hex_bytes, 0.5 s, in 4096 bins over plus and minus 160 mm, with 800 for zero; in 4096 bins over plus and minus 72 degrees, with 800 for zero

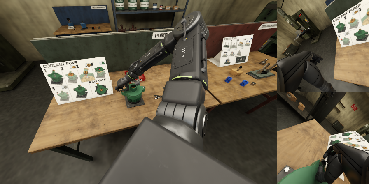R -110 476 442, -8 100 3, -98 -7 -16, 14, tips 14 21 90, 14 59 92, 5 36 62, -8 34 55, -18 33 50. L -476 293 121, 0 100 0, 83 0 -56, 81, tips 13 10 103, 18 -89 104, 3 -90 105, -11 -90 102, -24 -88 86. Base. Head -56 48. Camera 598, 0 74 67, 100 0 0

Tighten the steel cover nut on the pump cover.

82481D80075E7CD1DAD168008008008008008008008008008008008008008008008048027FE800800800000800800800800800800800800800800800800800800800800800800800800
